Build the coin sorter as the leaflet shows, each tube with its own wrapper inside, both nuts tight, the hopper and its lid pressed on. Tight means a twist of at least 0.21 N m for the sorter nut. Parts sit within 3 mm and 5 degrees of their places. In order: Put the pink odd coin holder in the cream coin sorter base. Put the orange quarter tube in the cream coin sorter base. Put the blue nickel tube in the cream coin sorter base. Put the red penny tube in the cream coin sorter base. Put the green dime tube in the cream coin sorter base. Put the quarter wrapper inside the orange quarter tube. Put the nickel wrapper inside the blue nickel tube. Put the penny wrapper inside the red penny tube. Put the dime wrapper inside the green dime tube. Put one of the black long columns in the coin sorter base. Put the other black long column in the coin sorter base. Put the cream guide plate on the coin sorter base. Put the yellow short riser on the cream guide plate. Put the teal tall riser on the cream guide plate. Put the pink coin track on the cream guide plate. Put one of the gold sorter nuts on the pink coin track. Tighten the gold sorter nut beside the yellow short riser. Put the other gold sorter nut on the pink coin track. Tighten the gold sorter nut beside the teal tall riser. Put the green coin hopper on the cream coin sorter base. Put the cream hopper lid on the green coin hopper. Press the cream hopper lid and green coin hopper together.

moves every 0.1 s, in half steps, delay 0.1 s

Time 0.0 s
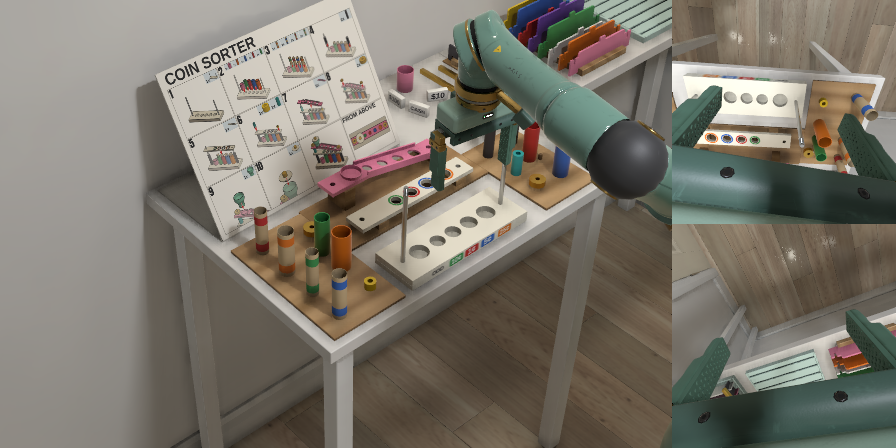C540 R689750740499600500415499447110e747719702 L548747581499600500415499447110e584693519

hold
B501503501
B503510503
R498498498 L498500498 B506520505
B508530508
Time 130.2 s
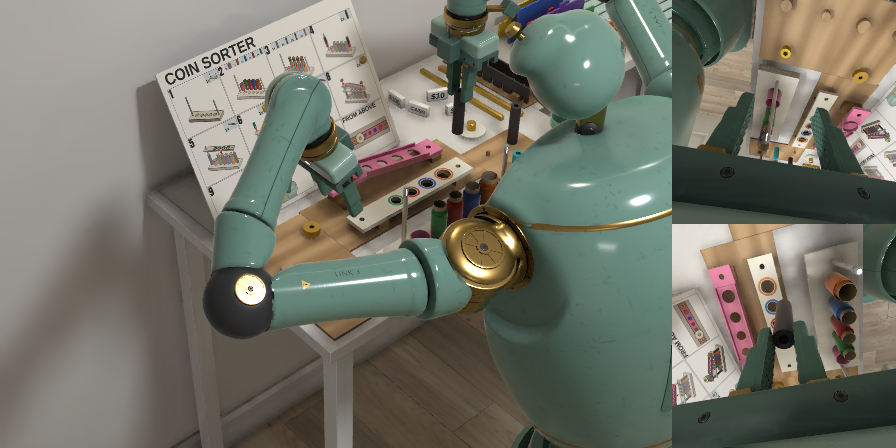C540 R547755643501600500565500424019e609715674 L500755573526594522435500576055e470730497

R463468438
R463468438
R465470436
R468476433
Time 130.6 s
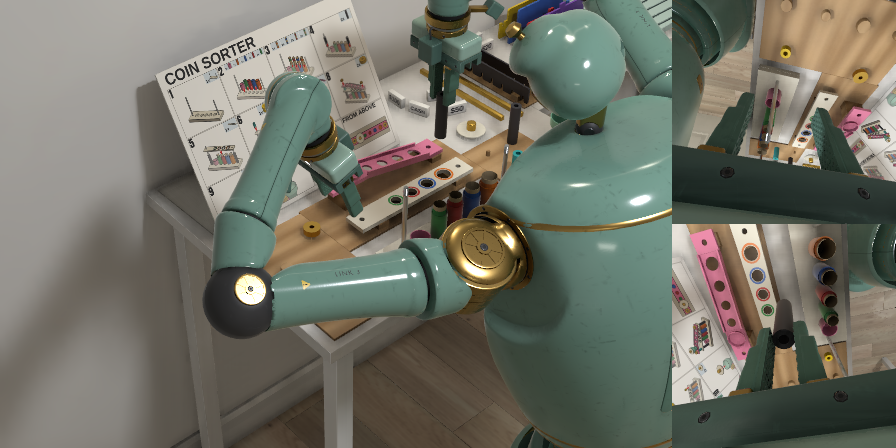C540 R538748629501600500565500424019e598709666 L500755573526594522435500576055e470730497

R472480431
R476484428
R478486428
R476486428
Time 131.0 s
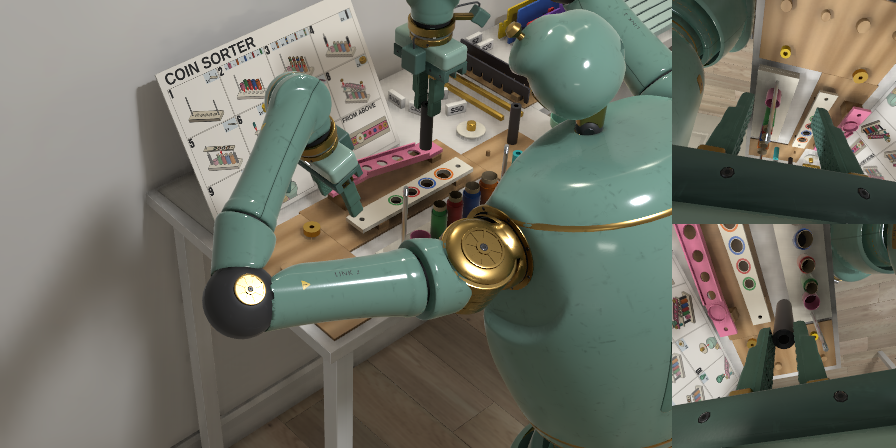C540 R532743614501600500565500424019e587706656 L500755573526594522435500576055e470730497

R476486428
R478496434
R481506442
R486510461
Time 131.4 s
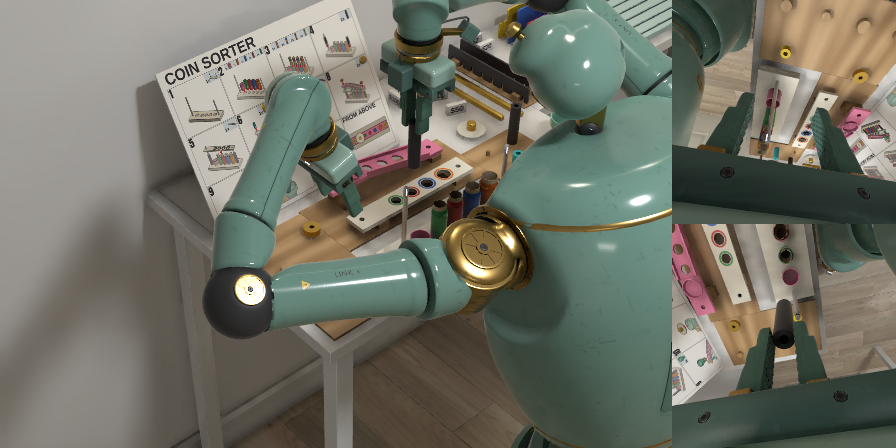C540 R526741599501600500565500424019e578703645 L500755573526594522435500576055e470730497

R494512479
R499508490
hold
hold
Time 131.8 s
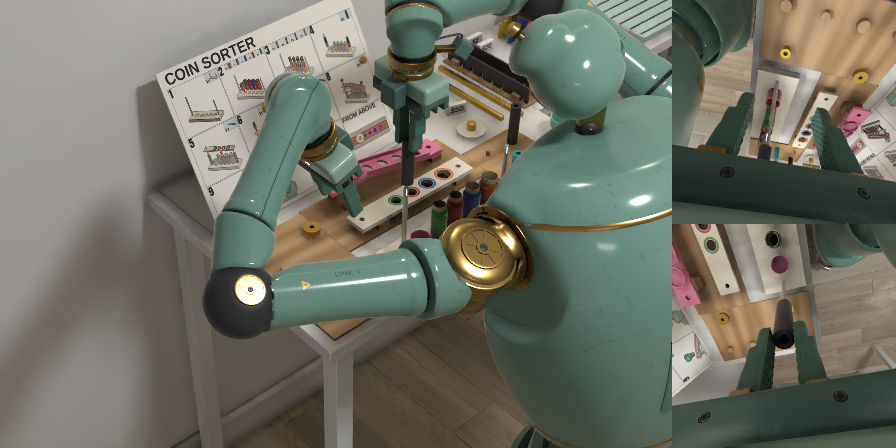C540 R524743593500600500565500424019e575705641 L500755573526594522435500576055e470730497

hold
hold
hold
R502500500
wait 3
R500500500
R500502502500500502500
R500504500
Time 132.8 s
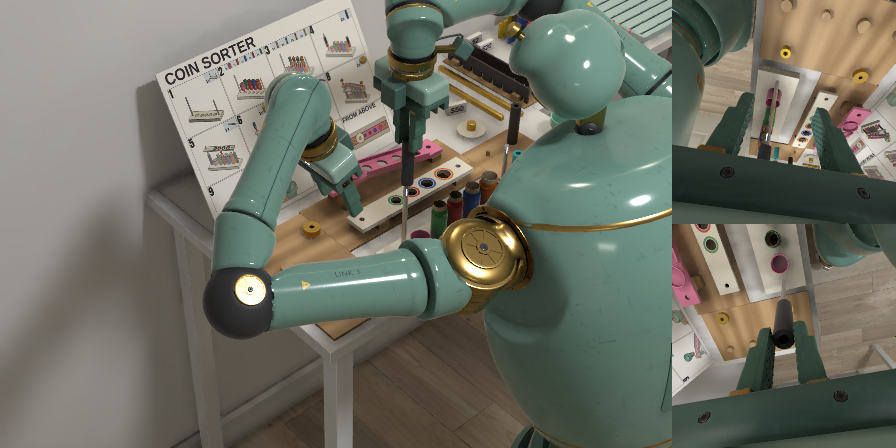C540 R524743593500600500566500424019e575705642 L500755573526594523435500576055e470730496

R500504500
R500506498
R500506500
R502506500
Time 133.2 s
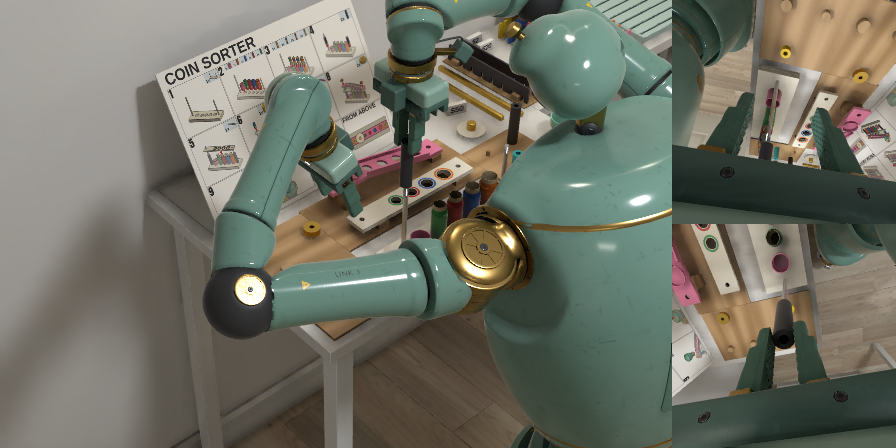C540 R524744593499600500566500424019e575706642 L500755573526594523435500576055e470730496

R502506500
R502506500
R500506500
R500508500
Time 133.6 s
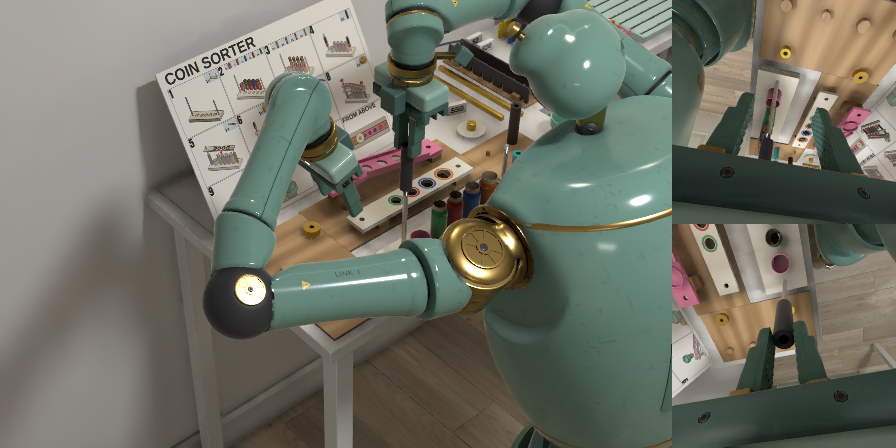C540 R524746593500600500566500424019e574707643 L500755573526594523435500576055e470730496

R502510498
R502510500
R502510500
R502510500
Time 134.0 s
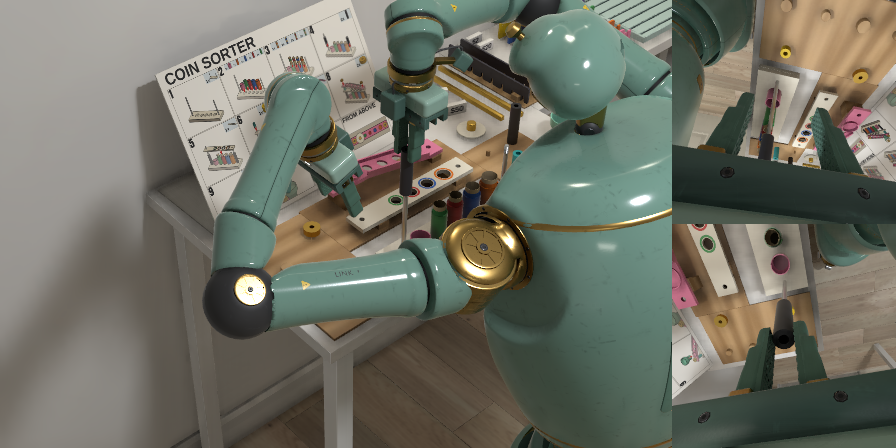C540 R524748593500600500565500424019e574708643 L500755573526594523435500576055e470730496

R502510498
R502510498
R502510500
R502510500
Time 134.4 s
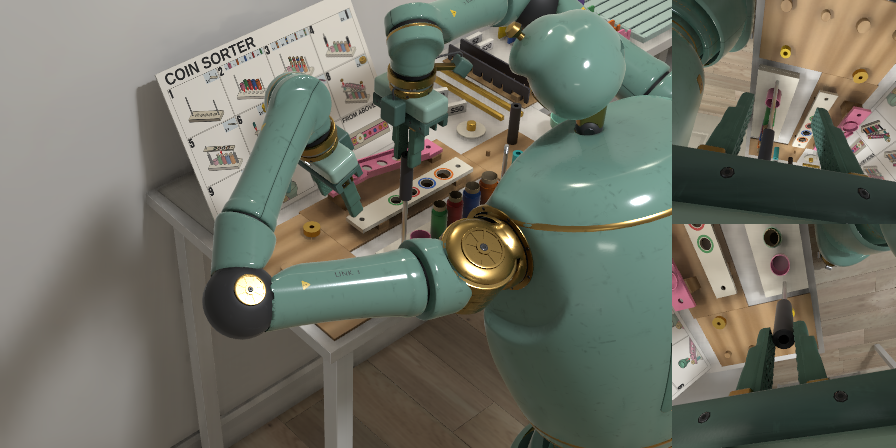C540 R524751593499600500566500424019e574710644 L500755573526594523435500576055e470730496

R500510500
R500510500
R500510500
R502510500
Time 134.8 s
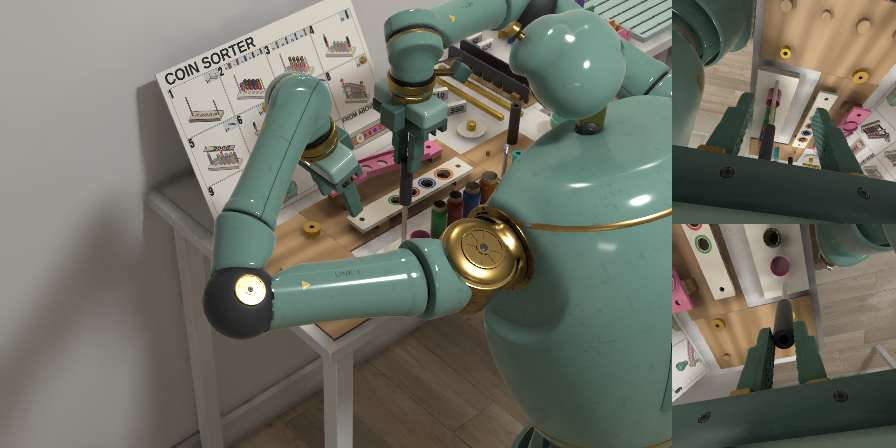C540 R524753593500600500566500424019e573712645 L500755573526594523435500576055e470730496

R502510500
R502510500
R500510498
R500510498
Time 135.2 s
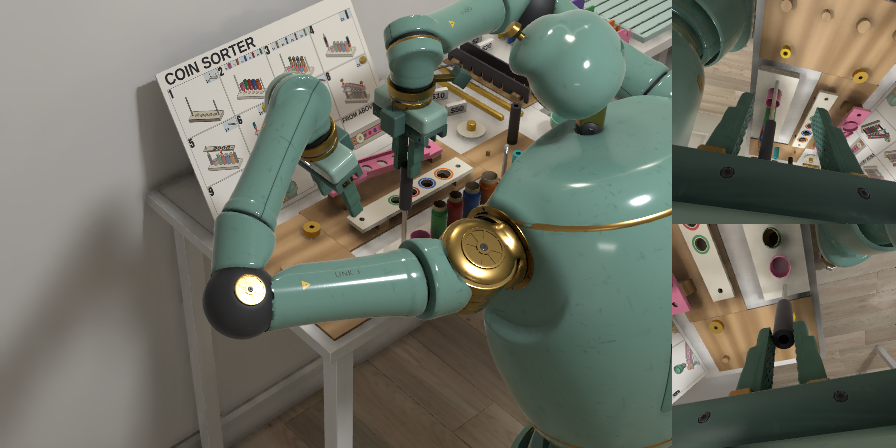C540 R524756593500600500566500424019e573713646 L500755573526594523435500576055e470730496

R500510500
R502510500
R502510500
R502510500
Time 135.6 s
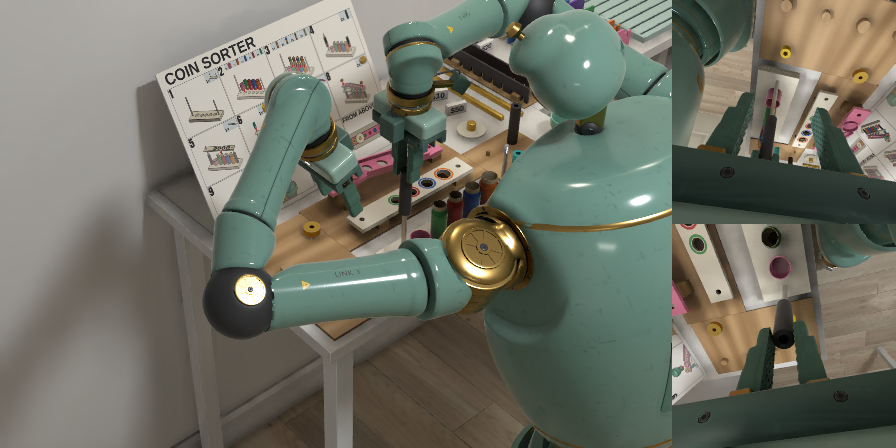C540 R524758593500600500566500424019e572715646 L500755573526594523435500576055e470730496

R502510500
R500510498
R500510498
R502510500
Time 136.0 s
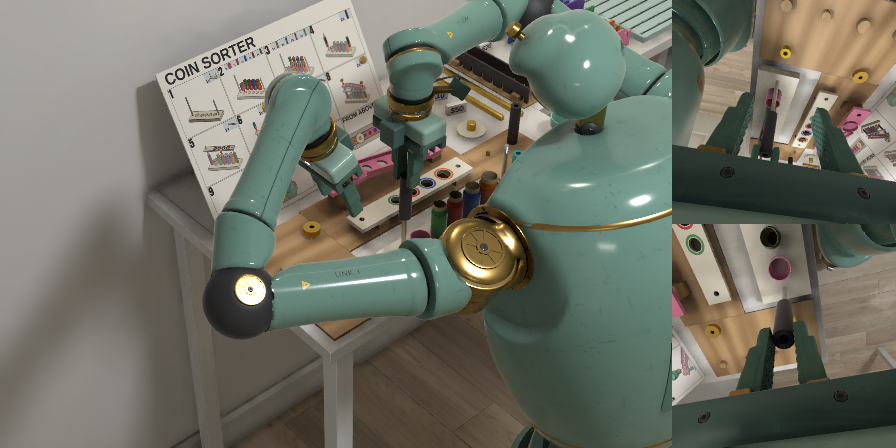C540 R524761593500600500565500424019e572716646 L500755573526594523435500576055e470730496

R502510500
R500510500
R500510498
R502510498
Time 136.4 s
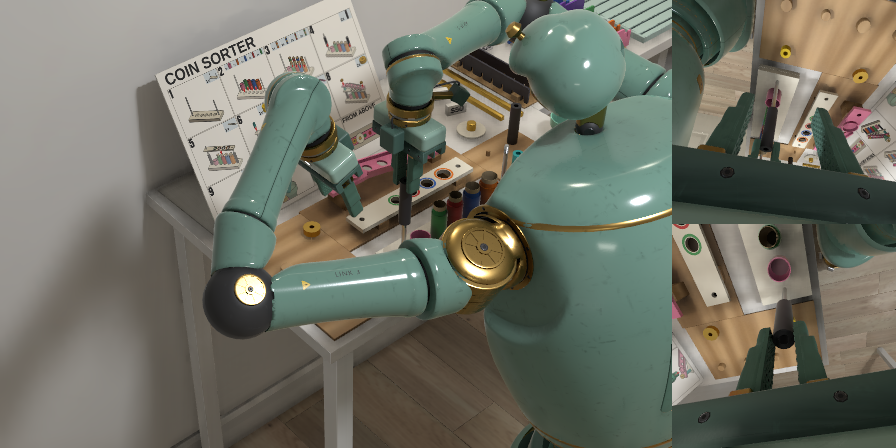C540 R524763593500600500566500424019e572718647 L500755573526594523435500576055e470730496

R502510500
R502510500
R500510500
R500510500
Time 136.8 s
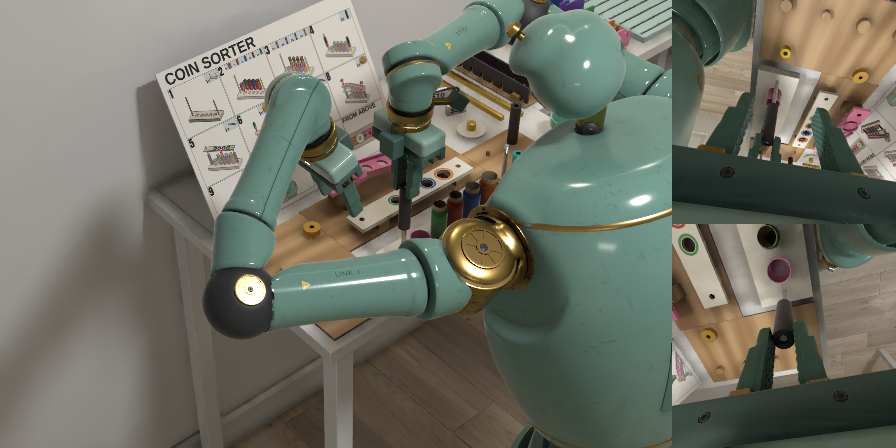C540 R524766593500600500565500424019e571720647 L500755573526594523435500576055e470730496

R502510498
R502510500
R500510500
R500510500
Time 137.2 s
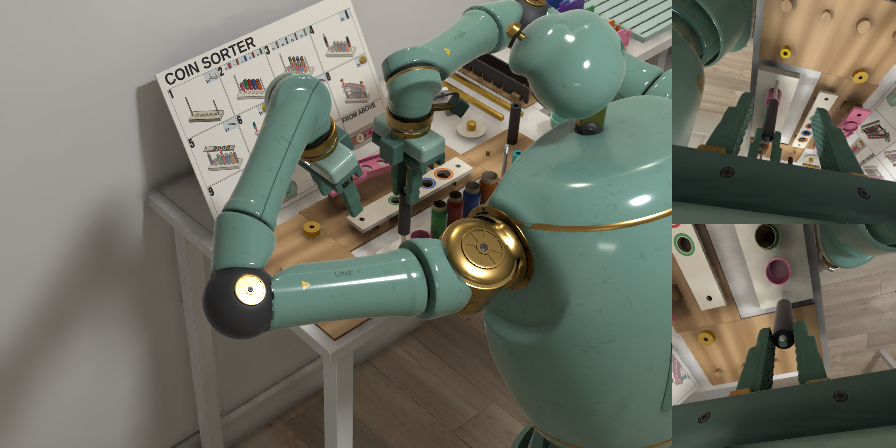C540 R524768593500600500566500424019e571721648 L500755573526594523435500576055e470730496

R502510500
R502510500
R502510498
R502510498
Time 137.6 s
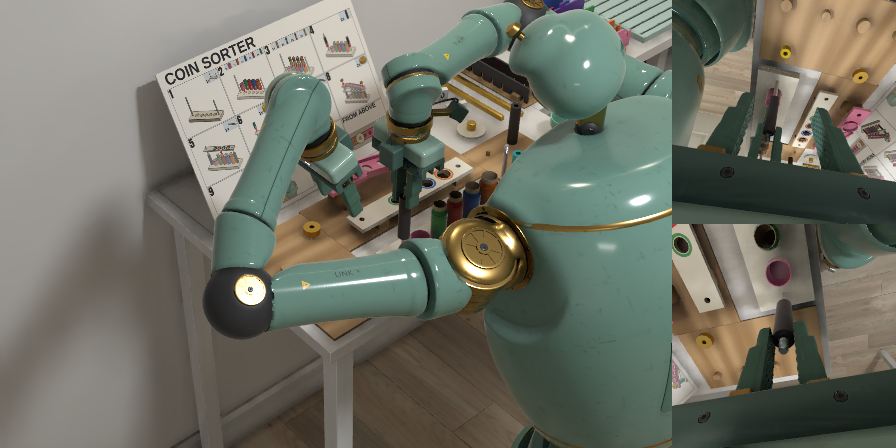C540 R524771593500600500565500424019e571723648 L500755573526594523435500576055e470730496

R500510500
R500510500
R502510500
R502510500
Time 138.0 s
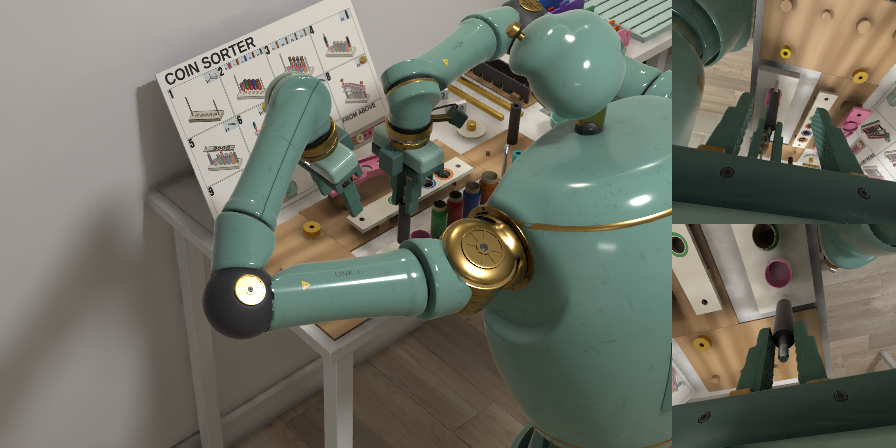C540 R524773593500600500566500424019e570724648 L500755573526594523435500576055e470730496

R500510500
R500510500
R502510500
R502510500
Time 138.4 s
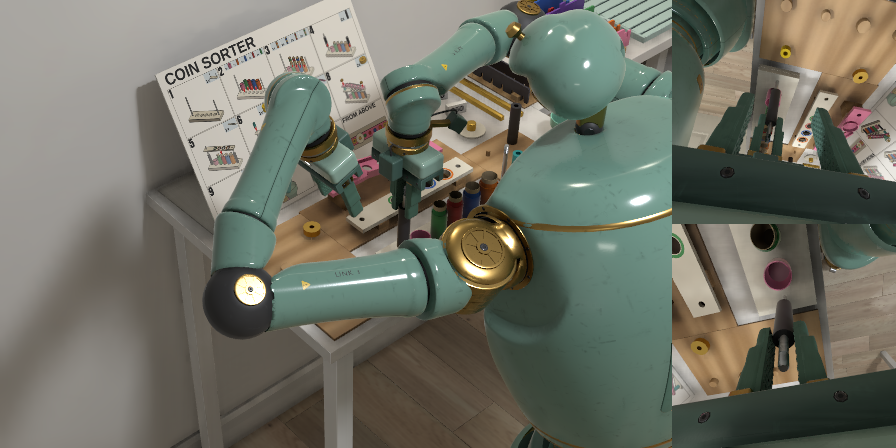C540 R524776593500600500565500424019e570726649 L500755573526594523435500576055e470730496

R500510500
R500510498
R502510498
R502510498
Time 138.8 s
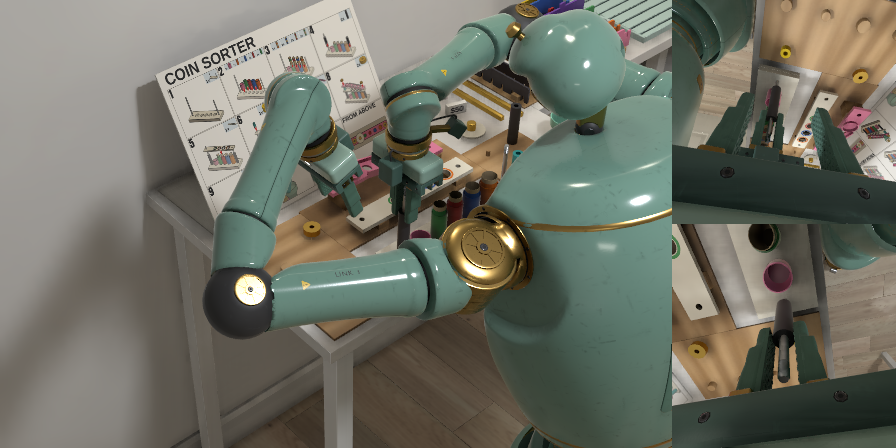C540 R524778593500600500566500424019e570728649 L500755573526594523435500576055e470730496

R500510500
R500510500
R502510500
R502510500
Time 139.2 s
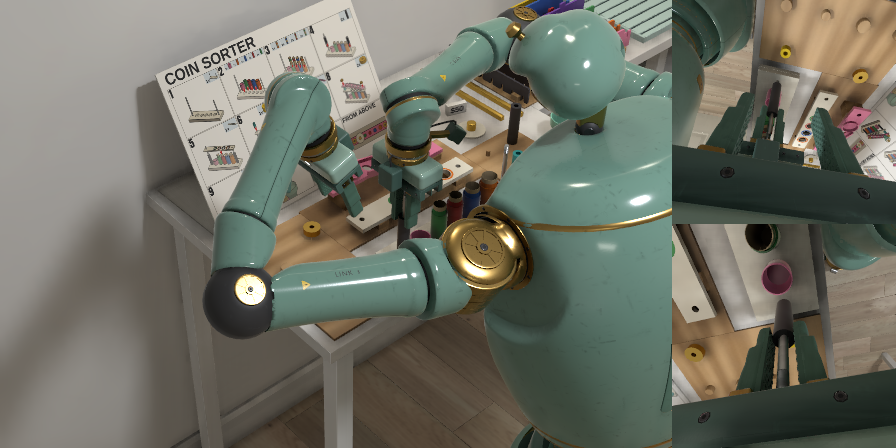C540 R524781593500600500565500424019e570729649 L500755573526594523435500576055e470730496

R500510500
R500508500
R502506498
R502506500
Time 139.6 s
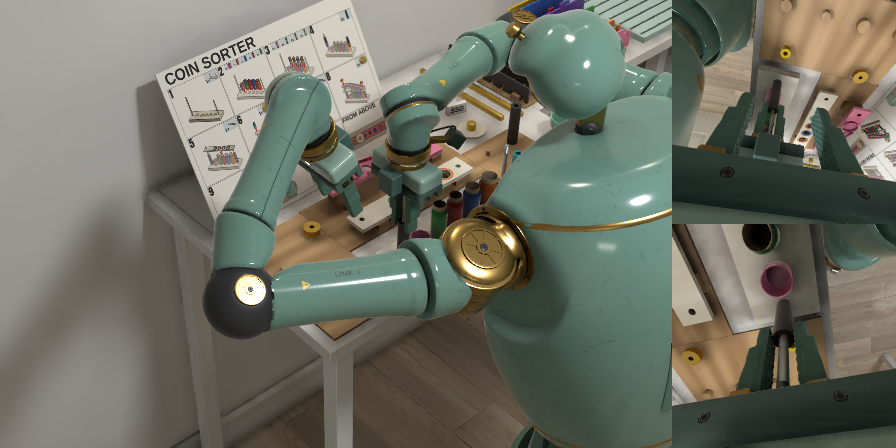C540 R524783593500600500566500424019e570731649 L500755573526594523435500576055e470730496

R500506500
R500506500
hold
R502498500
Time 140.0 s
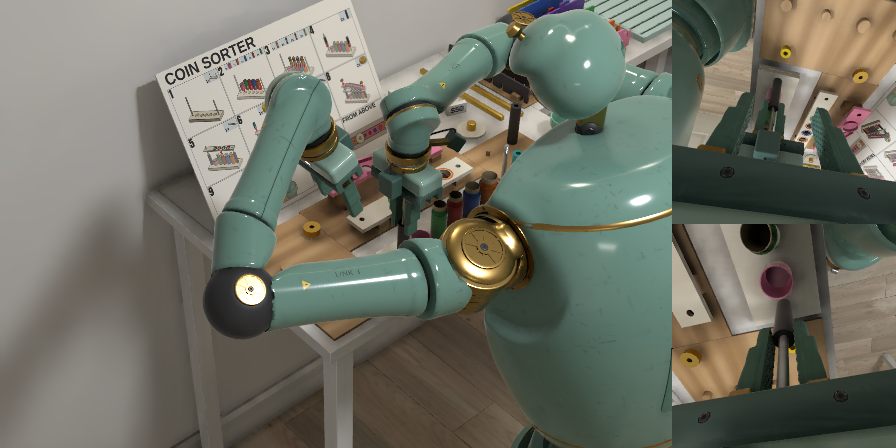C540 R524784593499600500566500424019e570731649 L500755573526594523435500576055e470730496

hold
hold
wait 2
R500500500
R500500500500500500516
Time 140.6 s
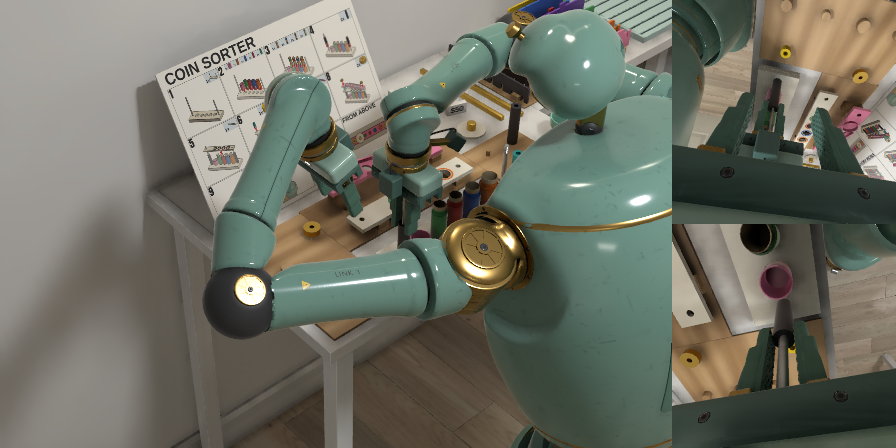C540 R524784593500600500566500424019e570731650 L500755573526594523435500576055e470730496

hold
hold
hold
R502496498
R502488498
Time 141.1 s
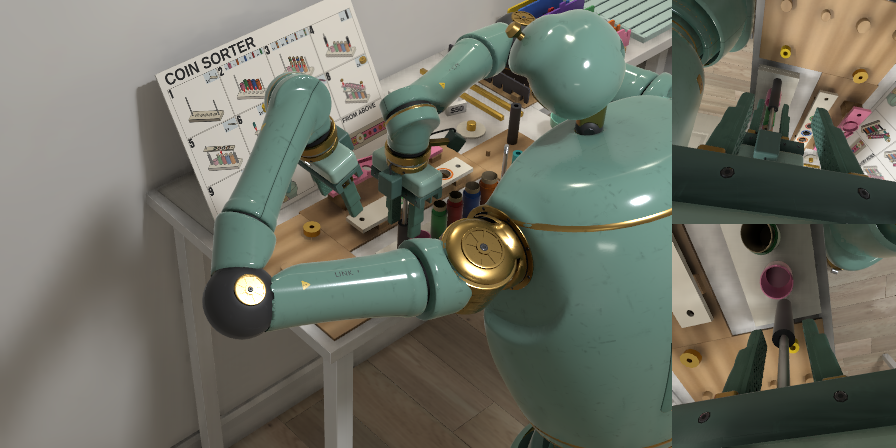C540 R524784593500600500566500424035e570731649 L500755573526594523435500576055e470730496

R502478500
R500464502
R504456504
R513458511
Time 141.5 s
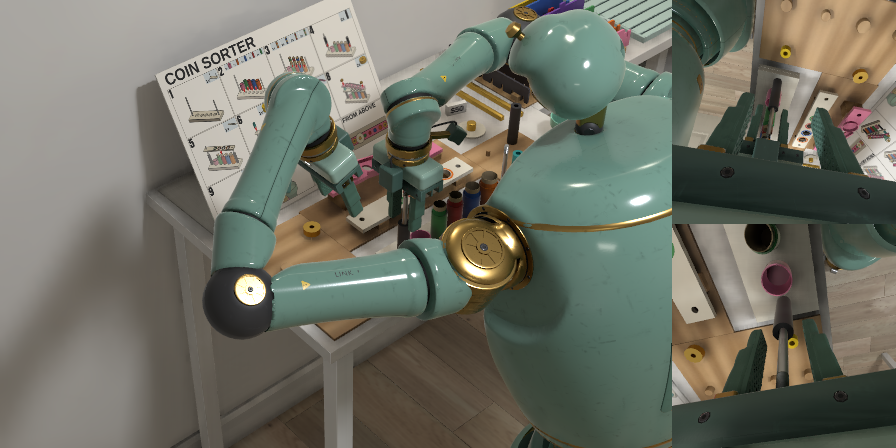C540 R524780593499600500566500425035e570728649 L500755573526594523435500576055e470730496

R522466520
R527474527
R529482525498502498500
R522488518
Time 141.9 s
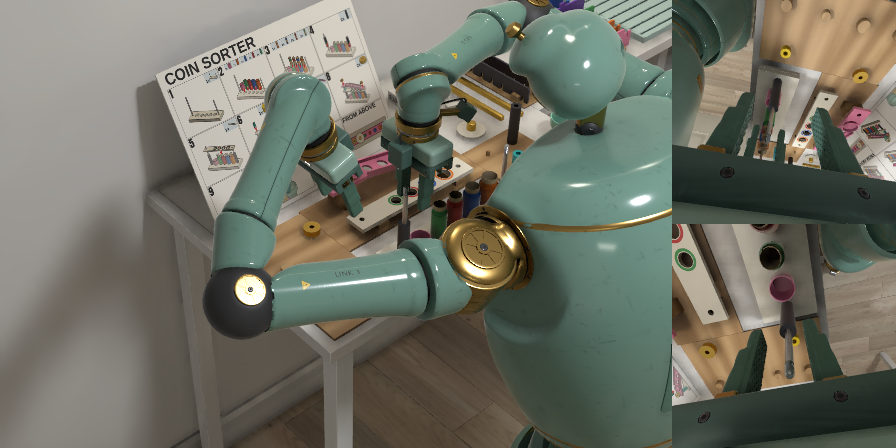C540 R528772597499600500565500424035e574724653 L500755573526594523435500576055e470730496

R513494511
R507496505
hold
hold
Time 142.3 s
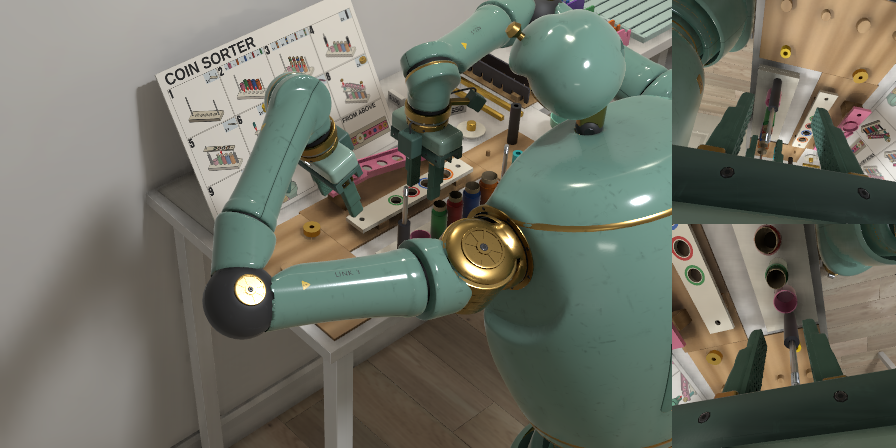C540 R531770600500600499565499424035e577723656 L500755573526594523435500576055e470730496

R505500507
R510500521
R519498540
R524496556
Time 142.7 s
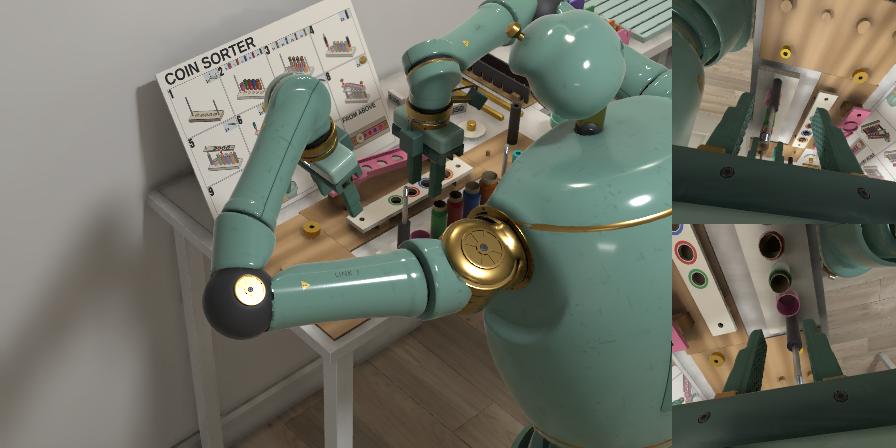C540 R532770602500600499565499424035e579723658 L500755573526594523435500576055e470730496

R527496563
R530498565
R530498567
R530498569
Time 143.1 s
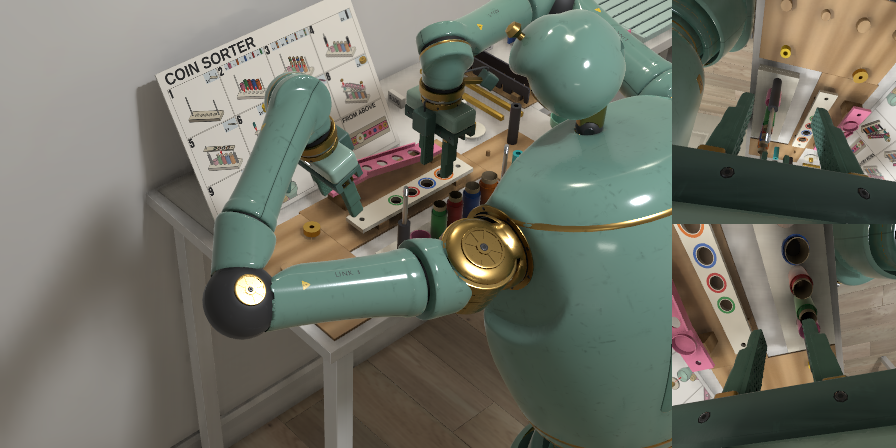C540 R537770614500600498565499424035e589723667 L500755573526594523435500576055e470730496

R530498567
R530498567502498500500
R528498567
R528498565
